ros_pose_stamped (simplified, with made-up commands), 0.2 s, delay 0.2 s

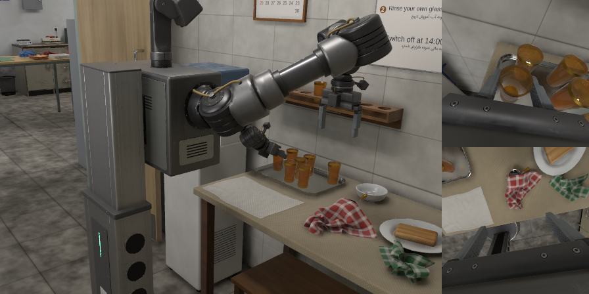R 479 -326 337, 0 0 -100, 0 -100 0, 110. L 734 134 76, 85 -1 -53, -1 -100 0, 52. Base. Camera -636 -1086 689, 61 73 -31, 77 -64 2
right_pose: {position: {x: 0.4791, y: -0.3261, z: 0.3370}, orientation: {x: 1.000, y: 0.000, z: 0.000, w: 0.000}}
right_gripper: {position: 0.1100}
left_pose: {position: {x: 0.7336, y: 0.1344, z: 0.0756}, orientation: {x: 0.874, y: -0.005, z: 0.486, w: 0.002}}
left_gripper: {position: 0.0523}
base: {forward: 0.0000, left: 0.0000, turn_left: 0.000}

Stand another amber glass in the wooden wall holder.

right_pose: {position: {x: 0.4792, y: -0.3261, z: 0.3371}, orientation: {x: 1.000, y: 0.000, z: 0.000, w: 0.000}}
left_pose: {position: {x: 0.7344, y: 0.1353, z: 0.1249}, orientation: {x: 0.873, y: -0.004, z: 0.487, w: 0.002}}
left_gripper: {position: 0.0496}
